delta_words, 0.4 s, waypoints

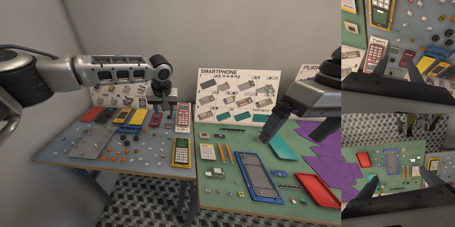R 269 193 171, 0 100 0, -100 0 -3, 110. L -28 296 402, 2 96 28, -100 0 5, 52. Base. Camera 442, 0 60 80, 100 0 0

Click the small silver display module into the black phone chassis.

R right 0 L right 14 down 80 away 63 tipaway 6 cw 1 B500500500
